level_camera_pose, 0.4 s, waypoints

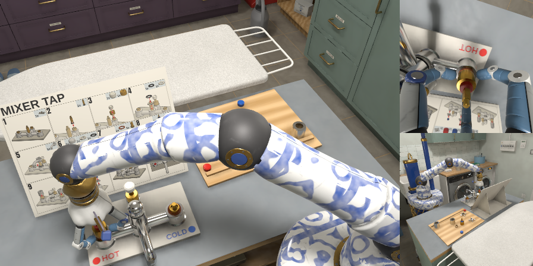R -252 791 428, 0 100 0, -100 0 -7, 41, tips 0 -28 133, 25 14 133, -25 14 133. Base. Camera 853, -2 73 68, 100 3 0
R437698357500600500400500493041t500500500i500500500m500500500 B500500500

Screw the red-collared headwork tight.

R437698357500600500441500420040i499500500
